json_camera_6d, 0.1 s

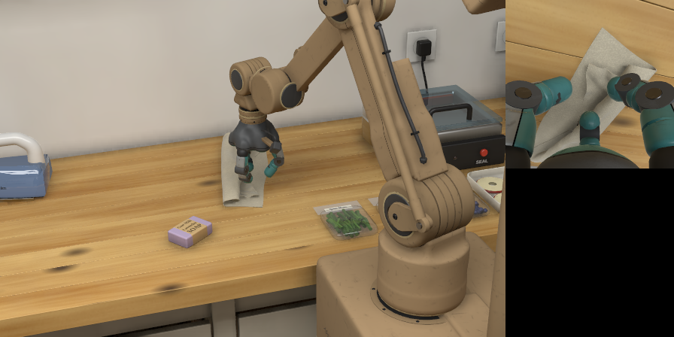R 5 2 1853, 3 89 45, -100 1 5, 39, tips 0 -30 120, 26 15 120, -26 15 120. Camera 885, -4 -90 -44
{"arm": {"position": [0.005, 0.002, 1.853], "rotation": [-0.037, 0.451, -0.892, -0.999, 0.015, 0.049], "gripper": 0.039, "thumb": [0.000, -0.030, 0.120], "index": [0.026, 0.015, 0.120], "middle": [-0.026, 0.015, 0.120]}}

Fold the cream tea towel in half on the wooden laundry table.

{"arm": {"position": [0.005, 0.003, 1.854], "rotation": [-0.235, 0.447, -0.863, -0.970, -0.056, 0.235], "gripper": 0.045, "thumb": [0.000, -0.034, 0.120], "index": [0.029, 0.017, 0.120], "middle": [-0.030, 0.017, 0.120]}}
